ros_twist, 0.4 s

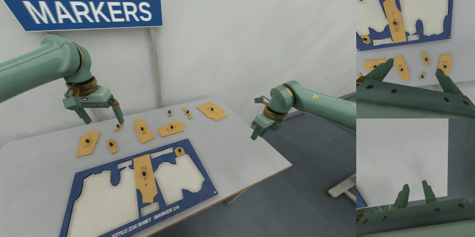R 508 -350 107, 0 0 -100, 40 -92 0, 34. L 477 268 227, 0 0 -100, 0 100 0, 110. Base. Camera 172 1 523, 73 1 -68, 1 -100 0

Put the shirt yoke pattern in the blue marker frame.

right_twist: {linear: {x: 0.000, y: 0.000, z: 0.000}, angular: {x: 0.00, y: 0.00, z: 0.00}}
right_gripper: {position: 0.034}
left_twist: {linear: {x: 0.001, y: 0.002, z: -0.008}, angular: {x: 0.00, y: 0.00, z: -0.02}}
left_gripper: {position: 0.104}
cmd_vel: {linear: {x: 0.000, y: 0.000}, angular: {z: 0.000}}
